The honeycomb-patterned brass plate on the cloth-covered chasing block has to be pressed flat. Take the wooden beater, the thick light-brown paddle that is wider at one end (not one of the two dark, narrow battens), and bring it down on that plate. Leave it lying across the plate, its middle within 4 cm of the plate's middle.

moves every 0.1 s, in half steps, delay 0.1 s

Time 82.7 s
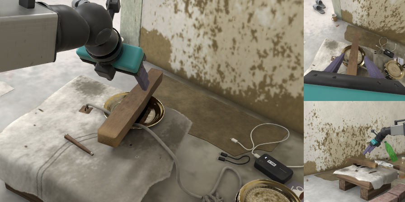C535 R497622442523577560593500463080e464564381

done
